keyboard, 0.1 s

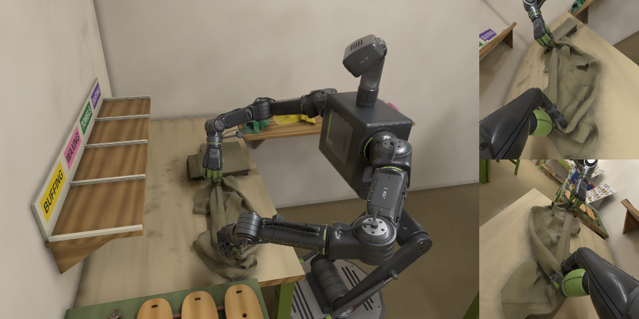R -84 787 1130, 0 100 -2, -2 -2 -100, 0, tips 28 48 120, 22 60 128, 5 39 121, -12 47 122, -27 49 109. L -5 787 744, -1 100 0, 44 1 -90, 0, tips 0 -57 116, 20 -38 120, 2 -66 131, -13 -47 122, -28 -49 109. Base. Camera 844, 0 52 85, 100 -1 0

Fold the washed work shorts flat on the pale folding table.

R> a1 f1 L> a1 f1
